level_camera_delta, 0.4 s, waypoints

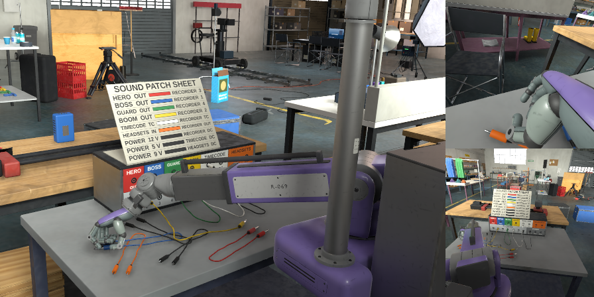R -316 699 1287, -2 87 -50, -100 0 5, 8, tips 17 28 104, 18 67 105, 6 36 87, -8 32 78, -18 32 70. Base. Camera 751, 1 28 96, 100 -4 0

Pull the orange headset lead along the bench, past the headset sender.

R503497499500500500501t500500500i500500500m500500499r500500500l500500500 B448453501
